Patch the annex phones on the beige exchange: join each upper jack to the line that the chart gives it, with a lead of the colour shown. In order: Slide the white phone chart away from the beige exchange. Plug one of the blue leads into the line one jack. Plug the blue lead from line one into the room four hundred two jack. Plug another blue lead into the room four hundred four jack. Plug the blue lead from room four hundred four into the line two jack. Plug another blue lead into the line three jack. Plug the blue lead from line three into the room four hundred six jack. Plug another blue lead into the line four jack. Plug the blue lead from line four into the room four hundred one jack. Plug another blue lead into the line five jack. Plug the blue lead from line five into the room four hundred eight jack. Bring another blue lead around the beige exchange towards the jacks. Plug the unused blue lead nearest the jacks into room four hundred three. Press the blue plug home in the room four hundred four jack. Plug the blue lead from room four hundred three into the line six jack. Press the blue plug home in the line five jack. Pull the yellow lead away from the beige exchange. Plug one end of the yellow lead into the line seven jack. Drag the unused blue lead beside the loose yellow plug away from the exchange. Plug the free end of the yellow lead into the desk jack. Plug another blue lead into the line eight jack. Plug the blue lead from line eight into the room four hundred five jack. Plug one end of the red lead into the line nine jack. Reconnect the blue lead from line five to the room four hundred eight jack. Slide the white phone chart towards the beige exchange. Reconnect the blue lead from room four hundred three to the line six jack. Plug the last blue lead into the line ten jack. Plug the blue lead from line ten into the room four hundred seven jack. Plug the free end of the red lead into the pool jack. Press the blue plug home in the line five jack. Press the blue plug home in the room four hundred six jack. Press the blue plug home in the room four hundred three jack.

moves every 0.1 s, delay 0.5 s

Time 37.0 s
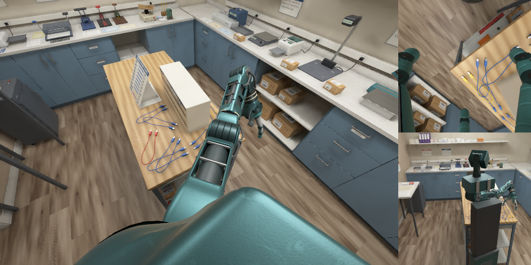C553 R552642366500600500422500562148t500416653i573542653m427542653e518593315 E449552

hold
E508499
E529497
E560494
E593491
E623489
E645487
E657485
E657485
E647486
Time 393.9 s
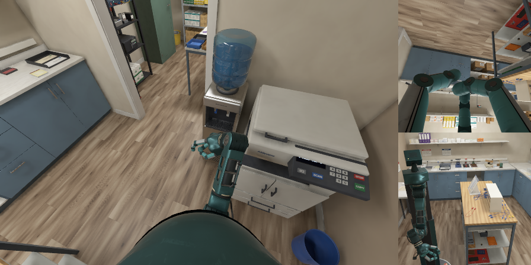C551 R500654346433573511455472415020t500484652i491495633m476514652e513645275 E500550

B571506587
B570506588
B570506588
B569506586
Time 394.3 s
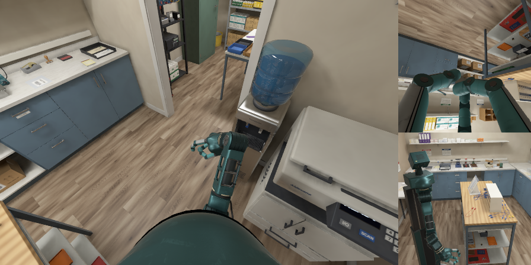C551 R500653346433573511455472415020t500484652i491495633m476514652e513645275 E500550

B568506584
B565506582
B563506578
B561505574
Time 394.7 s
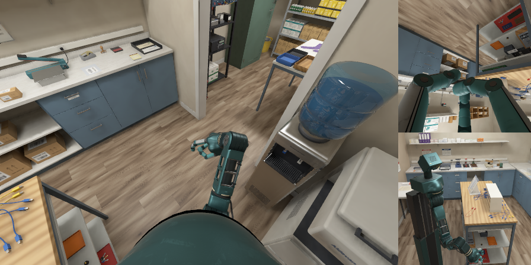C551 R500654346433573511455472415020t500484652i491495633m476514652e513645274 E500550

B558505570
B554504567
B550504562
B547503555
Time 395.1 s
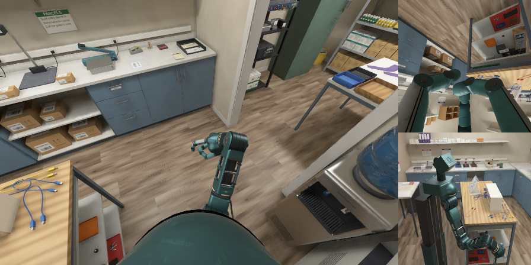C551 R500654346433573511455472415020t500484652i491495633m476514652e513645274 E500550

R500499498 B543503550
B537503544
B532502538
B527502529
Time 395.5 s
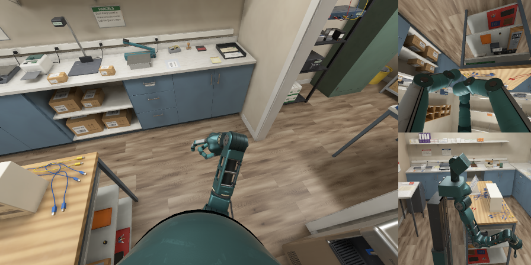C551 R500654346433573511455472415020t500484652i491495633m476514652e513645274 E500550

B522501522
R501499498 B517501516
B511501510
B506501505
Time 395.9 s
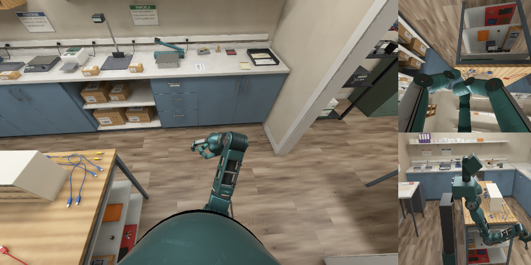C551 R500654346433574511455472415020t500484652i491495633m476514652e514645274 E500550

B505501502
B514501501
R500500500 B527501501
B541500495
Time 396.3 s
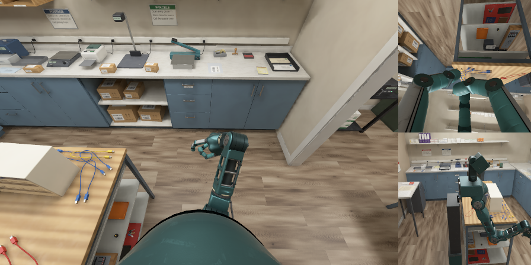C551 R501654346433574511455472415020t500484652i491495633m476514652e514645274 E500550

B552500490
B561499490
B565499491
B564499492
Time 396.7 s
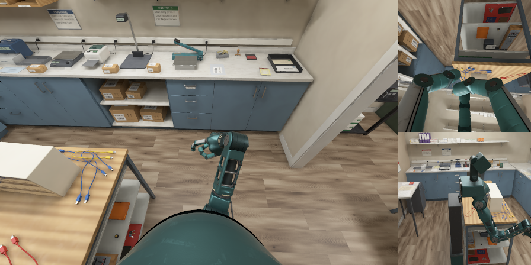C551 R501653347433573511455472415020t500484652i491495633m476514652e514645276 E500550

B560499493
B554498493
B545498494
B532498497
